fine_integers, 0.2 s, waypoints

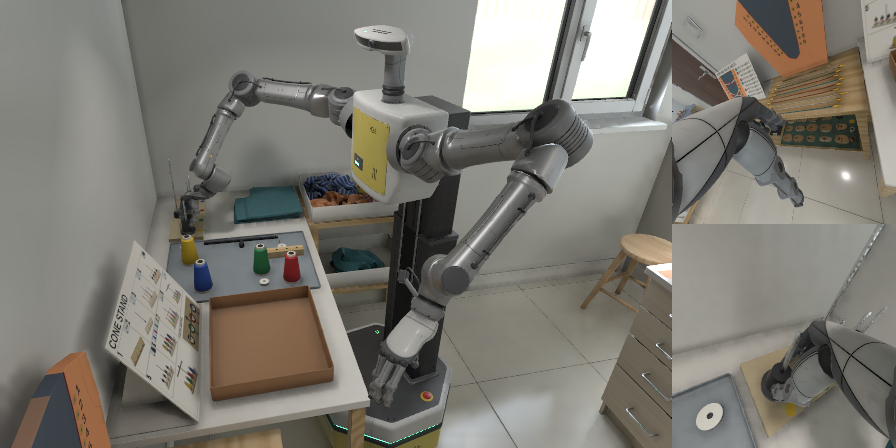R 626 -485 61, 30 16 -94, 47 -88 0, 18, tips 15 27 134, 16 75 136, 7 48 72, -11 45 64. L 378 618 213, 0 0 -100, -92 -40 0, 104, tips 9 10 133, 25 -112 135, 6 -113 135, -11 -113 131. Base. Camera 784 1188 948, -37 -79 -49, -91 42 2
62574,-48459,6120,-29258,-7274,-5188,1817,1465,2681,13423,1636,7459,13560,708,4776,7163,-1089,4508,6355,37792,61815,21336,26249,-17229,-7,10370,876,996,13307,2487,-11244,13485,647,-11258,13531,-1136,-11316,13132,0,0,0

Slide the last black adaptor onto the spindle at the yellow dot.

62539,-48542,6360,-29260,-7272,-5184,1854,1470,2614,13423,1633,7497,13549,705,4782,7094,-1088,4506,6363,37806,61796,21341,26254,-17231,-8,10370,877,993,13308,2490,-11245,13485,647,-11257,13531,-1137,-11315,13132,1,-5,2
